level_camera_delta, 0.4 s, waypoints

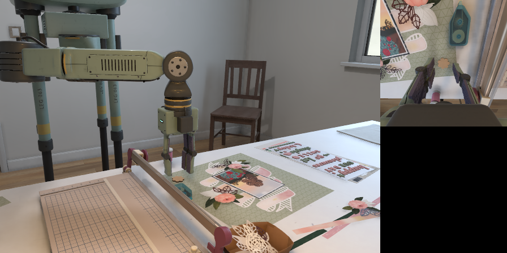R -26 297 682, 0 100 0, -87 0 -49, 41. Camera 1085, 0 27 96, 100 -1 0

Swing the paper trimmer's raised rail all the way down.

R489430475505499492499
